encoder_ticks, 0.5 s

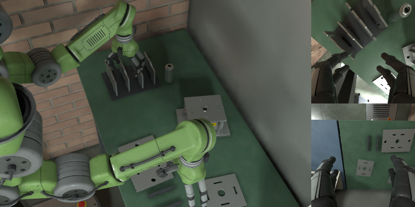R joints 12 -28 90 54 112 157 10, 450 -275 241, -1 1 -100, 0 100 1, 126, tips 18 -74 147, 18 74 147, -18 74 147, -18 -74 147. L joints 10 -18 67 62 123 145 -113, 471 267 168, -1 -1 -100, 70 -71 0, 78, tips 18 51 147, 18 -43 147, -18 -43 147, -18 43 147. Torso joints 803. Base. Camera 184 -658 1223, 24 55 -80, 92 -39 1
2188,1733,3070,2659,3327,3838,2159,126,18,-74,147,18,74,147,-18,74,147,-18,-74,147,2166,1843,2807,2756,3445,3695,760,78,18,51,147,18,-43,147,-18,-43,147,-18,43,147,803,0,0,2048

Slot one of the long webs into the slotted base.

2262,1798,3042,2617,3346,3810,2108,126,18,-74,147,18,74,147,-18,74,147,-18,-74,147,2251,2066,2587,2715,3510,3607,1132,42,18,32,147,18,-21,147,-18,-21,147,-18,21,147,803,0,0,2048
